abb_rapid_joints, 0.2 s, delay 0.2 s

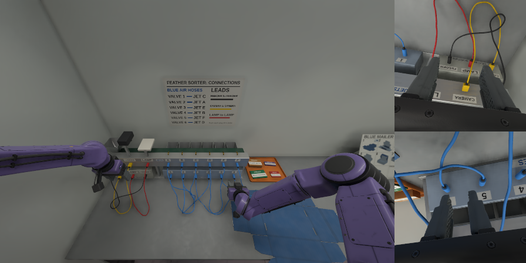R joints 101 31 28 114 -158 -69 157, 535 -198 98, 81 0 -59, 0 100 1, 26. L joints 157 42 2 116 -50 -46 42, 479 350 257, 20 0 -98, 0 100 0, 60. Torso joints 839. Base. Head 0 38. Camera 136 0 788, 79 0 -62, 0 -100 0
T_ROB_R: MoveAbsJ [101.3,30.8,28.3,113.6,-158.0,-69.4,157.3], vmax, fine, tool0;
T_ROB_R: g_MoveTo 25.8;
T_ROB_L: MoveAbsJ [156.8,41.6,1.7,116.5,-50.0,-46.1,42.1], vmax, fine, tool0;
T_ROB_L: g_MoveTo 60.0;
Set_torso [839.4];
Set_base [0.0,0.0,0.0];
Set_head [0.0,38.1];

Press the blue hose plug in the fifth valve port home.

T_ROB_R: MoveAbsJ [105.7,32.0,26.7,118.0,-155.7,-68.7,155.7], vmax, fine, tool0;
T_ROB_R: g_MoveTo 28.6;
T_ROB_L: MoveAbsJ [157.2,41.7,1.7,116.6,-49.8,-46.4,42.1], vmax, fine, tool0;
T_ROB_L: g_MoveTo 65.0;
Set_torso [837.5];
Set_base [0.2,0.0,0.0];
